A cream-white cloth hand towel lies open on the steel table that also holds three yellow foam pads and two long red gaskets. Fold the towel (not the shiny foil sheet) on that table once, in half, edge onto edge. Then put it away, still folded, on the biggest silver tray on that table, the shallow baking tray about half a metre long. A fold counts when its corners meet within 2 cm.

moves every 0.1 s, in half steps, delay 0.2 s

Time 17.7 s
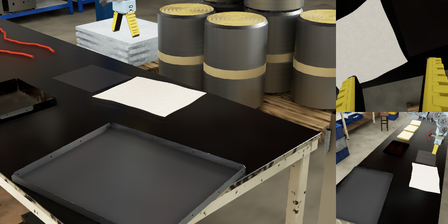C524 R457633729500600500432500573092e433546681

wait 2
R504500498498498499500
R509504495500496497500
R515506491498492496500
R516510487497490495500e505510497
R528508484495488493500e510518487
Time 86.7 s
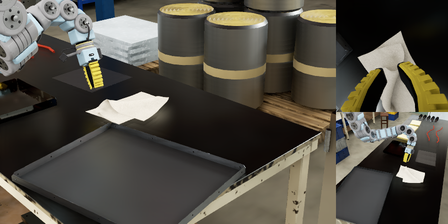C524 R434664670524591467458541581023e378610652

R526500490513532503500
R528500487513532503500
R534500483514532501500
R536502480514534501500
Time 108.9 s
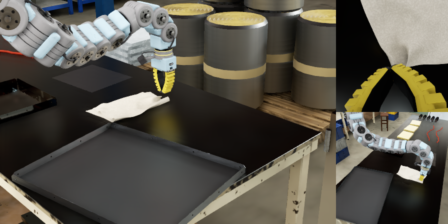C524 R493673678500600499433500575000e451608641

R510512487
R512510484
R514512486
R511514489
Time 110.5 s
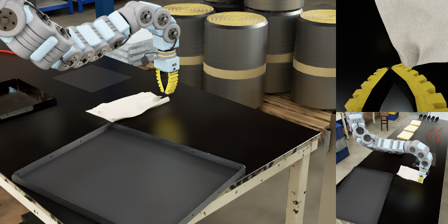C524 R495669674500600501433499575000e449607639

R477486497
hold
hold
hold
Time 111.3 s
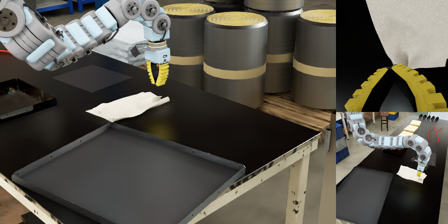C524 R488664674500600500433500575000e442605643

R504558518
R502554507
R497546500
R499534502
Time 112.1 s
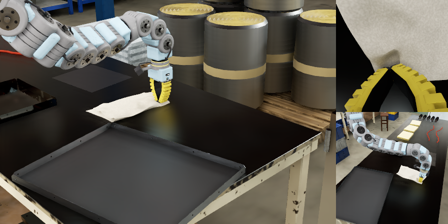C524 R490683681500600500433500575000e450612641

R503462502500504500500
R510456510500504500500
R512466514
R511480509
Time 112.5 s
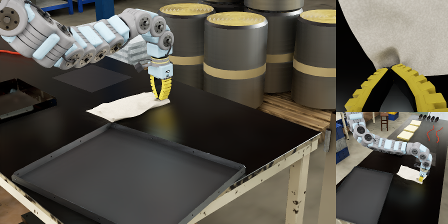C524 R490678681500600500435500576000e449610641

R503492502
hold
hold
R489502514500500500540
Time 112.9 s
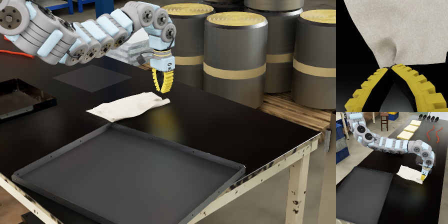C524 R492674683500600500435500576000e452607642

R476504527500500500540
R472504532500500500540
R477504525500500500537
R489502514
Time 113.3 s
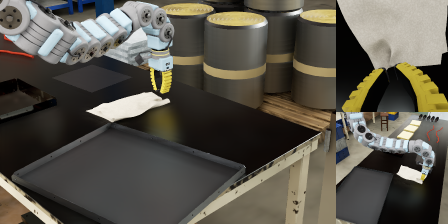C524 R489674686500600500435500576023e451606644

hold
R500500500
hold
R497502498501500498480
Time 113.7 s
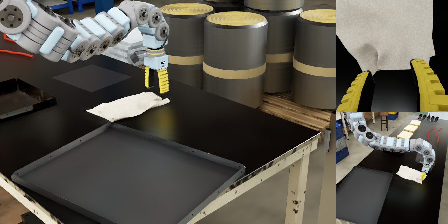C524 R486675689500600500435500576060e450606646

R490508487495500493500
R479514478487500490500
R482522484487500490500
R493530489489500491500
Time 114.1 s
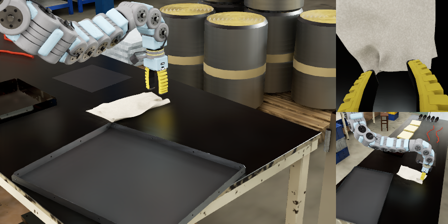C524 R486675689501600500435501576051e447607646

R499530494
R501522498
R501510498
hold
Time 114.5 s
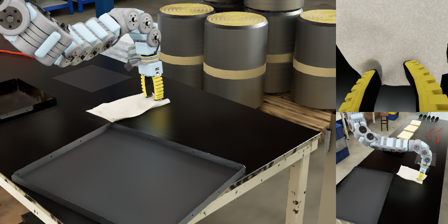C524 R483680686507599491436511576041e442611648

hold
R491508505498500499490
R484510513500500500490
R487510510502500504490
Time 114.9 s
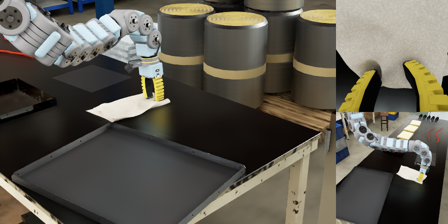C524 R483682686508599492436511576041e442612647

R494508501505500507490
R497508498509500507490
R498508496509500507500
R498508496503500505497
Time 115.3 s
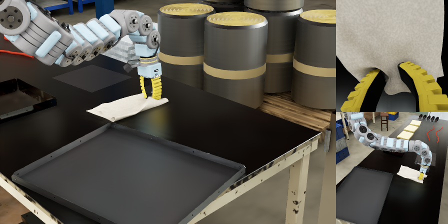C524 R482683688506600494435508576023e442612648

R498506496500500503500
R497506498
hold
hold
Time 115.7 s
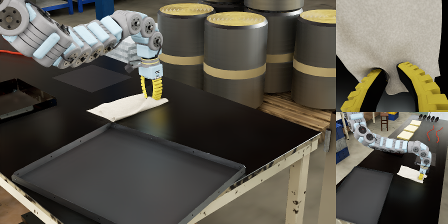C524 R482683688502600498435503576020e443612646

hold
R502506491499500502514
R507506485500500503500
R506506487505500507500
R501506493508500506500
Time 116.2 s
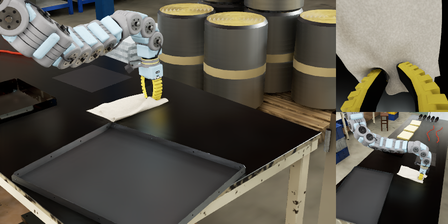C524 R482683688502600498435503576021e443613646

R498506496505500504500
R497506498
hold
hold
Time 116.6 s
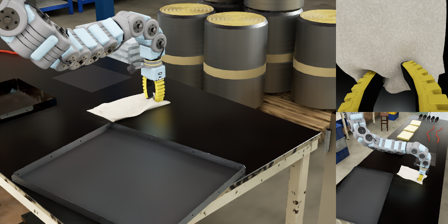C524 R483683686499600503435497576034e444613643

R492508504499500502517
R487508510
R487508507
hold
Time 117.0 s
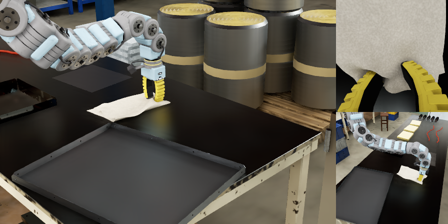C524 R483683686499600502436498576036e444613644

hold
hold
hold
R495480496497498500500
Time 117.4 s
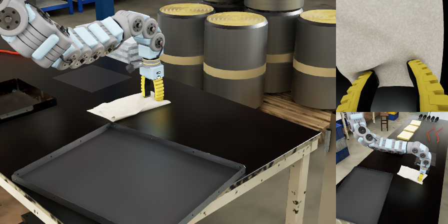C524 R482683688499600502435498576052e444613644

R494454495496496499500e489470507
R482444496498484499500e470470509
R469450491500470500500e446486516
R447466486499464502500e428498520
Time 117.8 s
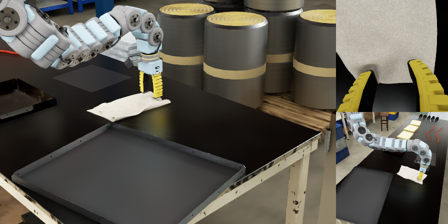C524 R481676687500600500433500574054e442610645

R440478483497462500500
R445490479497462500500
R451498482497462500500
R456498481497462500500
